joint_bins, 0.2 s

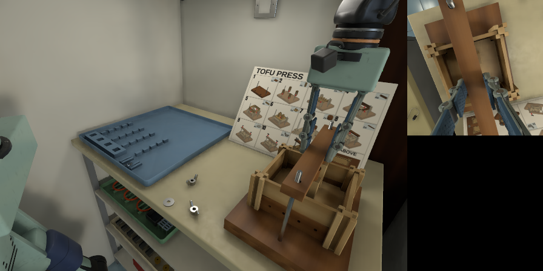R joints 12 46 -12 70 10 65 -46, 605 -198 183, -1 1 -100, -36 93 1, 33. Torso joints 405. Base. Camera 232 -384 382, 45 77 -46, 87 -49 2

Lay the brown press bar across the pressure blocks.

128 129 128 128 128 127 128 37 128 128 128 128
